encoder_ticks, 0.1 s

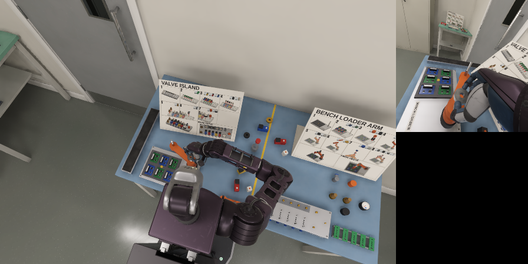R joints 46 27 -77 118 54 -57 30, 319 98 980, -32 19 -93, 51 86 0, 17, tips 15 18 91, 14 57 92, 5 37 57, -9 35 51, -18 34 46. Torso joints 802. Base. Camera -8 -71 2076, 39 14 -91, 27 -96 -3
2569,2360,1173,3388,2660,1402,2390,17,15,18,91,14,57,92,5,37,57,-9,35,51,-18,34,46,802,0,0,2048

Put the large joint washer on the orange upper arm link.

2565,2358,1171,3382,2657,1406,2387,14,15,19,90,15,54,91,5,37,56,-9,35,51,-18,34,46,802,0,0,2048
